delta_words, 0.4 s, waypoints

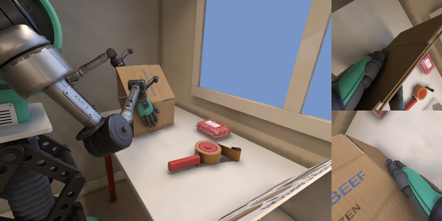R -116 304 861, -34 41 85, 57 81 -17, 29, tips 55 104 74, 27 143 96, 4 153 102, -18 145 97, -40 123 85. L -150 189 913, 66 44 -61, -3 -80 -61, 29, tips 56 -103 74, 26 -142 99, 5 -153 102, -18 -145 97, -40 -123 85. Base. Camera 435, 0 34 94, 100 -1 0

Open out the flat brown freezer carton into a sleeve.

R left 1 up 2 away 3 ccw 1 tipright 1 open 1t501499500i500500500m500500500r500501500l500500500 L left 20 down 60 away 30 tipnear 1 cw 1 tipright 1 close 5i498509509m499500500r501501500l500500500 B500500500
